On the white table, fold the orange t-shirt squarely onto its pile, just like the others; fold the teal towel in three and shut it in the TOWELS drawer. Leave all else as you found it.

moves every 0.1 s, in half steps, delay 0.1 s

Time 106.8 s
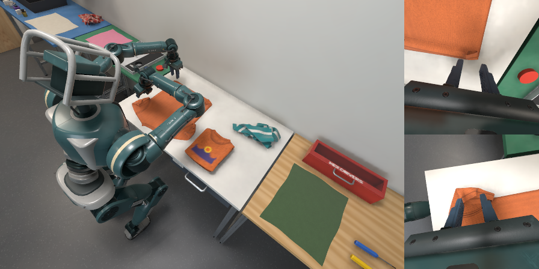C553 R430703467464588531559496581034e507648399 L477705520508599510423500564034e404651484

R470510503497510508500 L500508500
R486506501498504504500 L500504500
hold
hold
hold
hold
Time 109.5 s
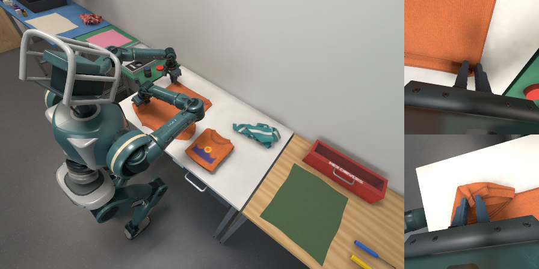C553 R427718463461587532564500577016e508656401 L475717519508599509423500564014e401656486

R500500500500500500493 L500500500500500500495
hold
hold
R500500500500500500495
hold
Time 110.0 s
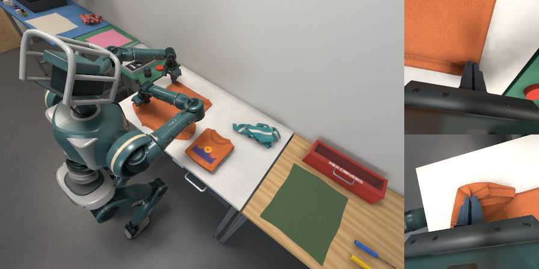C553 R427718463461587532564500577003e508656401 L475717519508599509423500564002e401656486

hold
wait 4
R502496498 L502496500500492498500e502488498
R504492498502498500500 L502492502502484496500e500486500
R506486495 L504486504502476496500
R509482493500498500500 L505484508501470494500
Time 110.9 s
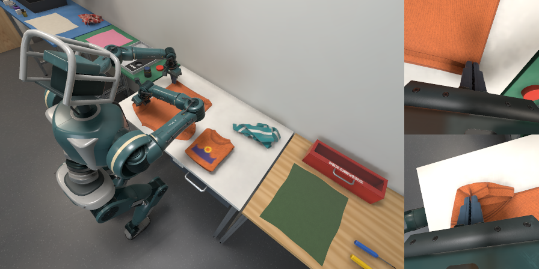C553 R428717463461586532564500577002e508656400 L475716519509599510420501559002e401655486

R511482493500496500500 L505482508501468492500
R511484493500496500500 L505484506501468490500
R511484491498496498500 L505486506499468490500
R511484491500494498500 L507486507499468490500
R511484493 L507486507499466490500
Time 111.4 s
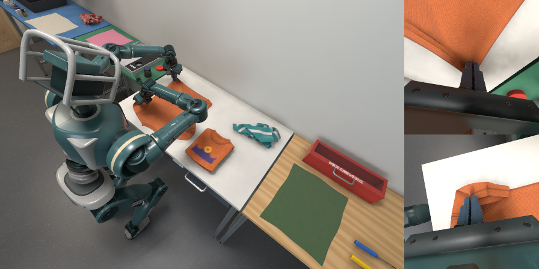C553 R431713461461587531562500579002e511654397 L477712521512598514406507533002e400652486

R513484493500496500500 L507488505499468490500
R513486491500494500500 L507490505497468490500
R513486489 L507492507497468490500
R515486490498496500500 L507492507497468490500
R515486488498494500500 L509492505497468490500
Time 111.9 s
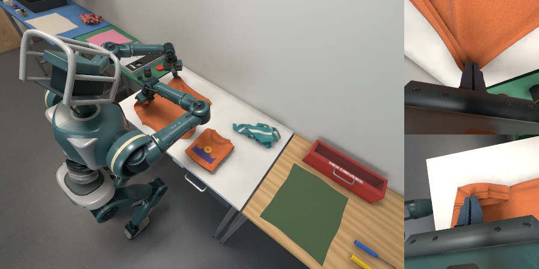C553 R434708458460587530558499581002e514653394 L479709522517597517401517503002e400651486

R515486488500494500500 L511492505497468490500
R515484488500494498500 L513492505497470490500
R517486490498494498500 L513492505497470490500
R519488488498492498500 L512492503497470488500
R519490488498492498500 L514494503495468488500
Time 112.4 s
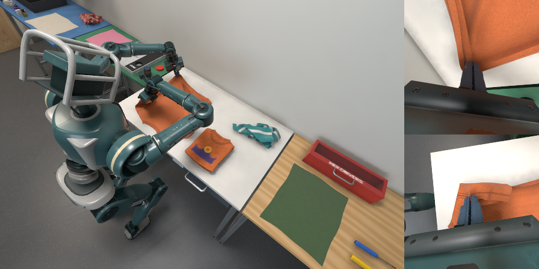C553 R439704455459587527554500584002e517652390 L481707524520596519407525473002e401651485

R517490488500494498500 L512494503495468488500
R519492488500494498500e509492485 L512496501495470490500
R519494486498492498500 L512496499495470490500
R521498486498492498500 L512496497495470488500
R519500486500494498500 L512498497495470488500
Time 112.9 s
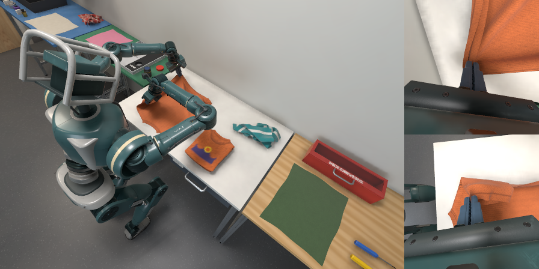C553 R444702452459588523548500588002e520651386 L485705524524595521422532446002e402650485

R521500486500494498500 L512498497493470491500
R523500486498492498500 L515498492493470491500
R523502486498492498500 L515498492493468489500
R523502486498492498500 L515498492493468489500
R523500484500492498500 L515498490493470491500
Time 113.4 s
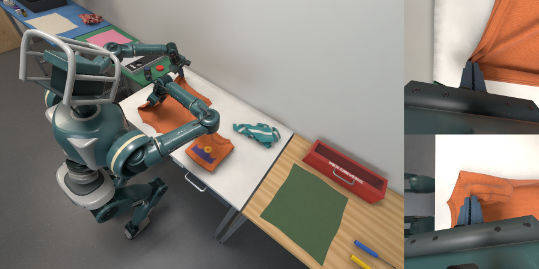C553 R450702448459589519542500591002e523652381 L489705523527594523444534424002e404650484

R523500484500492498500 L517498488493470491500
R523502484498492498500 L517498488493470489500
R523502486498492498500 L517498490491470489500e513494493
R523502486500492496500 L517500490491470489500
R523502486500492496500 L517500488491470491500
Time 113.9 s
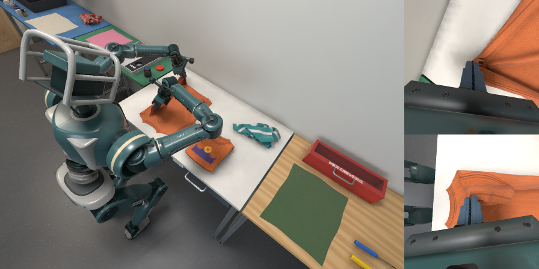C553 R456702444459590515535500594002e525654376 L493704520529593524472532410002e406649482

R521504486498492496500 L515502488491470491500
R521506486498492498500 L515502488491470489500
R521508486500492498500 L517504488491472489500
R521508486500492496500 L517506488491472489500
R521512486498494496500 L517510488491470489500
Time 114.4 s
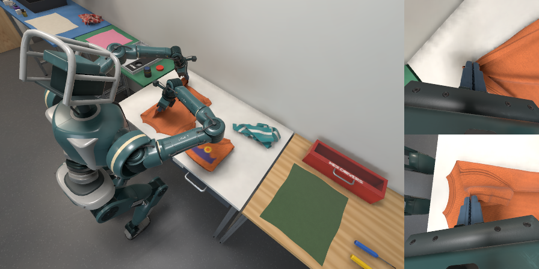C553 R462704440460591512528499596002e527655372 L498705517532592525502525403002e409649481

R519514486498494496500 L515512488491470489500
R519516488500494496500 L515512488491472489500
R519516488500494496500 L515510487489472491500
R517516488500492496500 L515510488489470491500
R517514490500492496500 L513512491489470491500
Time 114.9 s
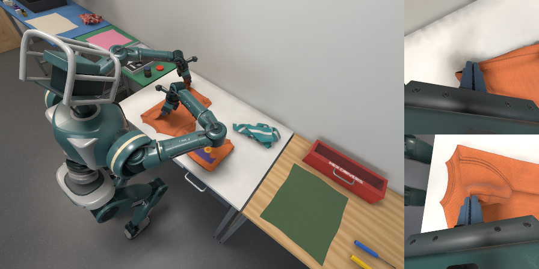C553 R467707436463592509522500597002e529656368 L502707513534591525530515406002e412651479

R515514492498494498500e501496494 L511512491489472491500
R513516493498494498500e503498492 L511512489489472491500
R513516493500494496500 L511514491489470491500
R511516493500494496500 L511514491489472493500
R508512495 L509510493491478495500
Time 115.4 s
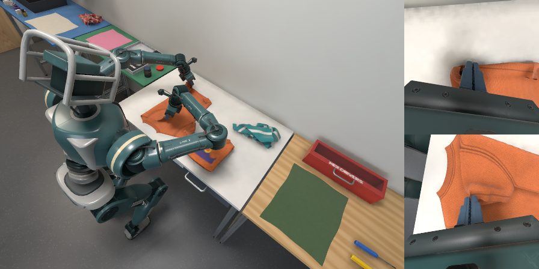C553 R471712434465594506516500599002e530657366 L505711511534590525556502417002e415652477

R506510495500498498500 L506506495493484495500
L502504498496490496500
hold
hold
hold
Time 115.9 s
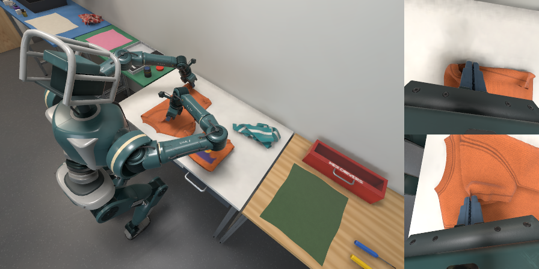C553 R473714433466594505514500599002e530658366 L507713510534591525567495426002e416653476

R498492504 L500498500
R495484509500500502500 L498494502
R491476515500502502500 L496488504
R486472519500506502500 L494486505
R480470520500506502500 L491486507
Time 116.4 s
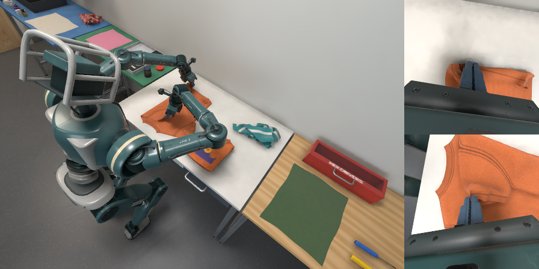C553 R471710435466594506516500599002e529657367 L506711510534591525567495425002e416653477

R478472522500506502500 L489486509
R476474524500508504500 L489486509500498500500
R474476525500508504500 L489488509
R470478525500508502500 L487490511500498502500
R466480527502508502500 L485490512
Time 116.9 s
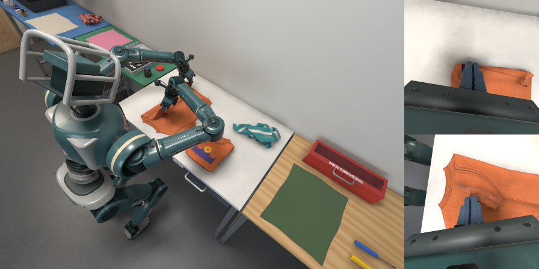C553 R465703442464593508523500597002e527654374 L503707512534591525567495426002e413651478

R461480530502510504500 L481490514500498502500
R457482532501512506500 L477492516
R453484535501512506500 L476494518500498502500
R451486535502512504500e475484535 L476494518500498502500
R451492533502512504500e473484535 L476496518500498502500
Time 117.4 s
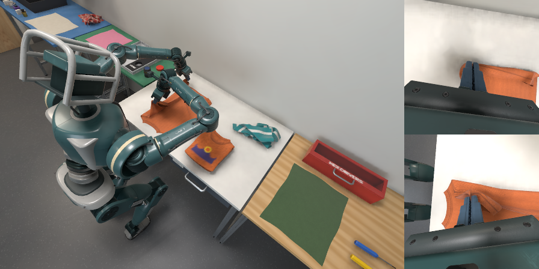C553 R453698451461591513533501595002e521651383 L497705517532591526568497427002e409649481

R453498533502512504500 L477498516500498502500
R455506535502510504500 L478502518500498502500
R455512535502512504500 L478508518500498502500
R455520533503512506500 L478512520
R457524532503512506500 L480512518498498502500
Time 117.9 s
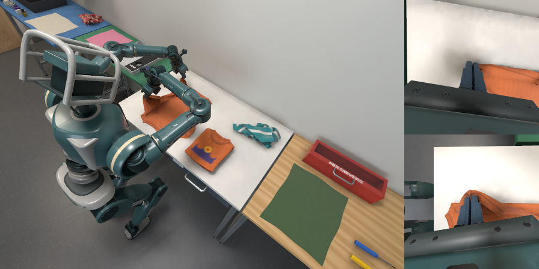C553 R440699460460590518543500590002e514649393 L491706522530592527569498428002e404648483

R461526528502512504500 L481512516
R464528526502510504500 L483512514500498502500
R468530523502510504500 L487512511500496502500
R474532521502510504500 L491512509
R477536516504510504500 L491512507500498502500
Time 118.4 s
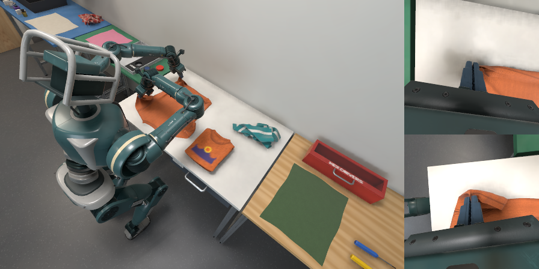C553 R430707467459588524552501586002e507652400 L487709525528592527571499430002e402650485

R479538514502508502500 L491510507500498502500
R485532510502506502500 L494508505
R491524507502506502512 L496506502e502496500
R498516502
R502508498500500500526
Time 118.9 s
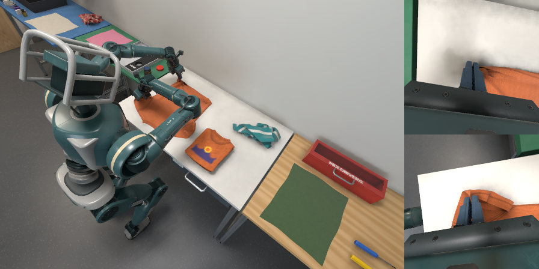C553 R426715470459587529557500582008e504656404 L485711527527593527572500430002e401650485

hold
R502494500500500500512
R506478497
R511460493
R523446488
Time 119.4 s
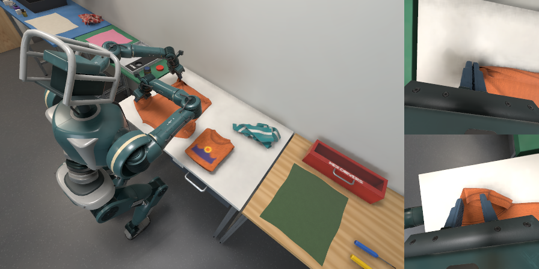C553 R427713469459587529557500582034e504656403 L485711527527593527572499430002e401650485

R533442487
R523462492
R508488497
hold
hold
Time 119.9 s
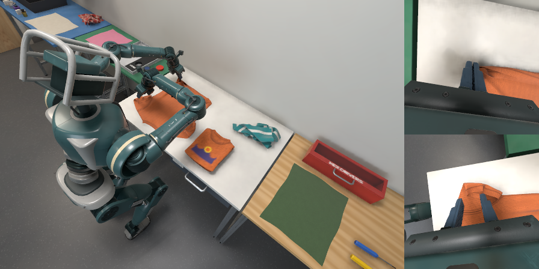C553 R432703467459587528557500582034e509651399 L485711527527593527572499430002e401650485

R516494498502496496503
R536490495505492489500
R558486492506486483500e520478474
R571484489508480477500
R577482490508478475500
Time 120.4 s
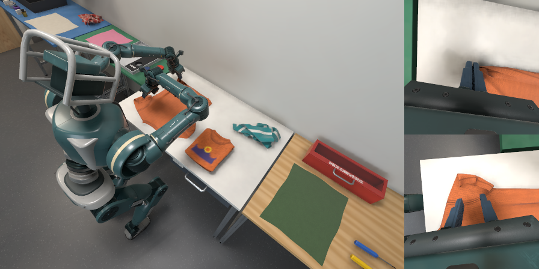C553 R442701466465589529550491586034e511648395 L485711527527592527572499430002e401650485

R575484491506476477500
R576486493506476477500
R574490495504476478500
R572492495502476478500
R572492497502476478500
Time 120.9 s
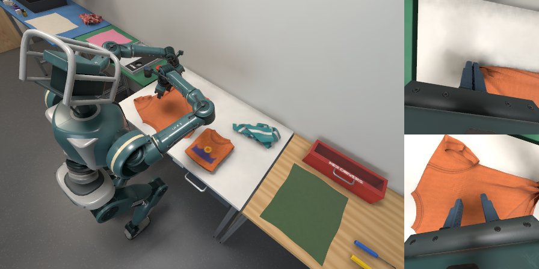C553 R462697464478594528525478594037e517645387 L485711527527592527572499430002e401650485

R572494499502476480500
R572496501500474480500
R570498501500474482500
R567498504500474482500
R567502506498474482500
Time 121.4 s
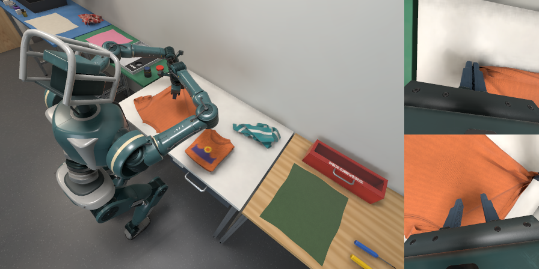C553 R482696464489596525497475597037e520645382 L485711527527593527572500430002e401650485

R565504506496474484500
R565506508496472484500
R565506508496472484500
R565510510497472486500
R563514512497472486500
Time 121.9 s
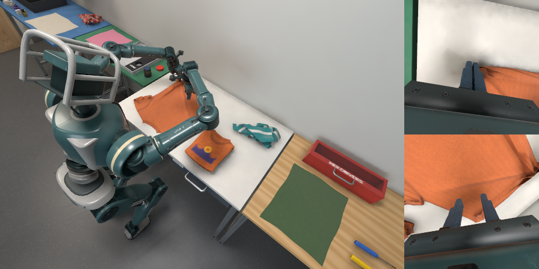C553 R500697466497598520468480593037e521646382 L485711527527592527572500430002e401650485

R563516512495472486500
R561516512493472487500
R562520514493470489500
R562522516495470488500
R560522518495470490500
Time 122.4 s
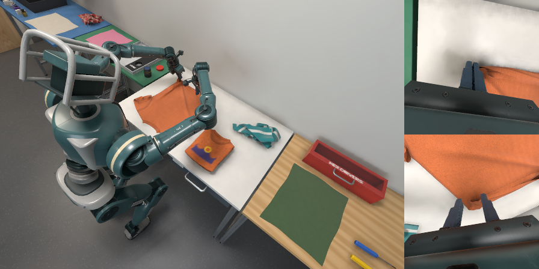C553 R518702470503599515442489581037e519650386 L485711527527592527572500430002e401650485

R556524519493472491500
R546520516495476492500
R533514511497482494500
R518508504
R504502502500498498500
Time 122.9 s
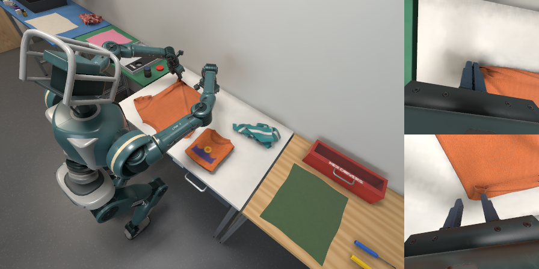C553 R530707474506599512426497567037e515654392 L485711527527592527572500430002e401650485

hold
hold
hold
R498506504500500500495
R495514507
R489522507
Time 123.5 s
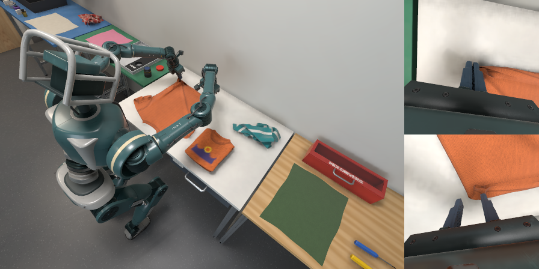C553 R530707474507599512425497567033e515654393 L485711527527592527572500430002e401650485

R489526507500500498500
R493528507
R494528505498500498500
R496526502
R498526502
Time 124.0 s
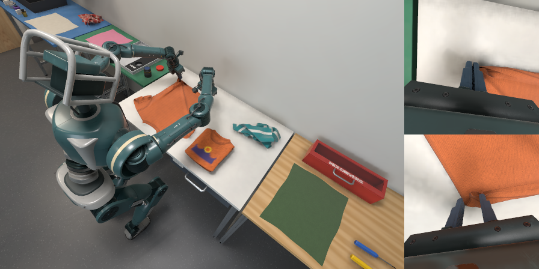C553 R528714476508599511425499567032e513657395 L485711527527593527572500430002e401650485

R502520500
R502514500
hold
hold
R500500500500500500490
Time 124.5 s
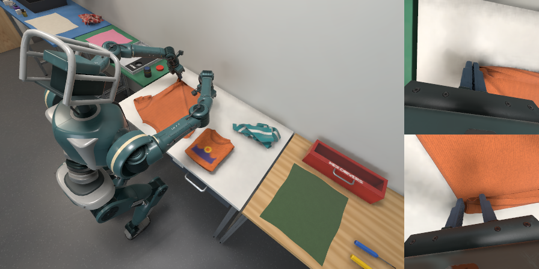C553 R527719476508599511425499567032e513660395 L485711527527593527572500430002e401650485

R500500500500500500490
R500500500500500500490
R500500500500500500490
hold
R500500500500500500503
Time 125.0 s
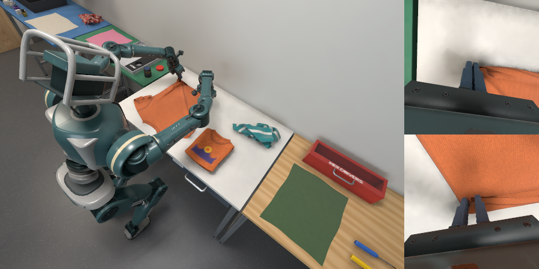C553 R527719476508599511425499567012e513660395 L485711527527593527572500430002e401650485

R500500500500500500494
R500500500500500500493
hold
R500500500500500500495
hold
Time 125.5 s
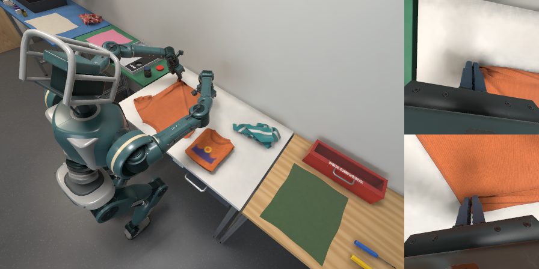C553 R527719476508599511425499567005e513660395 L485711527527593527572500430002e401650485

hold
hold
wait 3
R500496500502508500500 L500498500498498500500
R502492502502516500500 L500496500
R506488501506524499500 L500494498
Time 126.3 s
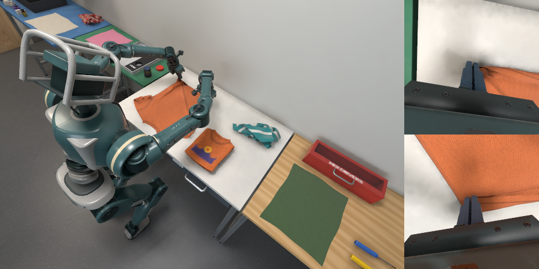C553 R527719476509599511427499568002e513660395 L485711527527593527572499430002e401650485

R506486503508530499500 L500490498
R506482503508532501500 L500490498500498500500
R507482505508534503500 L500490498
R506486503510534503500 L500492498
R506486503510532503500e505486491 L500490498
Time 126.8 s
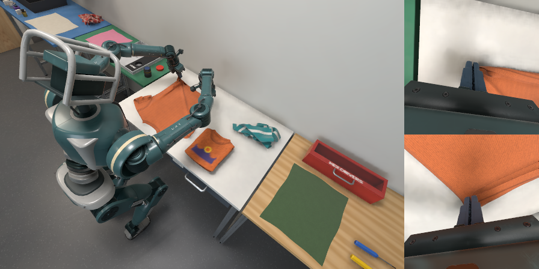C553 R529714477512598515448493585002e514657394 L485709526526593526573499431002e401649485

R508486503510532503500 L500490500
R508486503510534503500 L500492500
R508488503510532503500 L500492500
R507488505509532505500 L500492498502498500500
R507488505509532505500 L500494500
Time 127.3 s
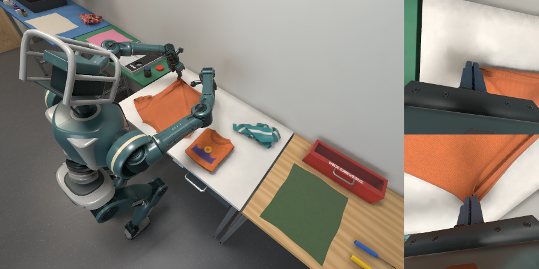C553 R531711478515597520477483596002e516655392 L485707526526593526572499431002e401648485

R506488503511532505500 L500496500
R508488503511532505500 L500496498500500498500
R510488503511532505500 L500494498
R509490505511530505500 L498494500
R508492503511530507500 L500494500500498500500
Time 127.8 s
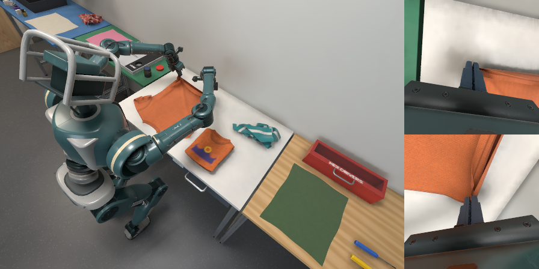C553 R533708479517596524508474596002e516653391 L485705526527592527573499432002e400647485

R508492503511532507500 L500496500
R508492503509532507500 L500496502
R506494503509532507500 L500496502
R506494503511532507500 L502496500
R506496503511530507500 L502496500500498498500
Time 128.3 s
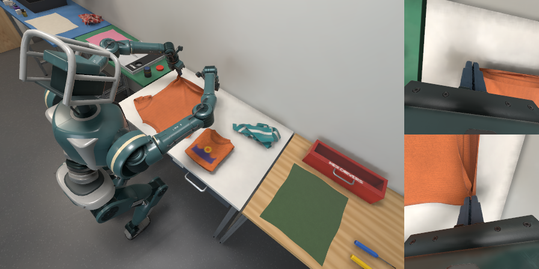C553 R535706480518594528538467586002e517653390 L485704526527592528573499432002e400646485

R506496503509530509500 L500496500
R506496503509532509500 L498496502
R506496501511532509500 L500496502
R506498501511532509500
R506498501511532509500 L502498500
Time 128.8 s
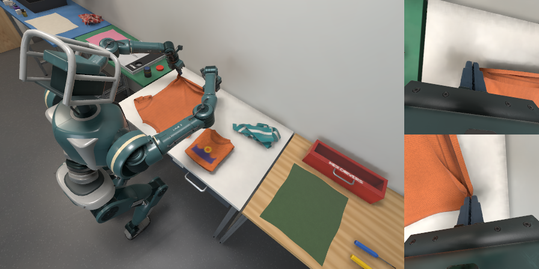C553 R537704481519593531564464568002e518653389 L485703526528592528574498433002e400646485

R506498501509532509500 L502498502
R506496501509530509500
R504498504509530509500 L500498502
R504498502511532511500 L500498502502498498500
R504500502509532511500
